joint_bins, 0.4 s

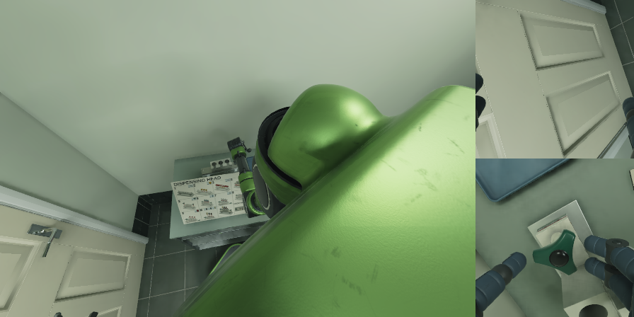R joints 38 8 81 -19 -53 -149, 455 -549 129, -1 0 -100, -47 88 0, 55, tips 0 -36 146, 12 36 147, -12 36 147. L joints 36 -13 114 2 -96 -20, 427 422 208, 68 18 -71, -68 -18 -71, 126, tips 0 75 145, 12 -74 147, -12 -74 147. Torso joints 838. Base. Head -52 55. Camera 77 -58 1014, 35 -45 -82, -79 -61 0

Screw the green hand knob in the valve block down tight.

128 128 125 127 130 129 111 128 128 128 128 128 128 128 128 128 128 128 128 128 128 128 255 128 128 128 128 128 128 128 128 128 128 128 128 128 128 128
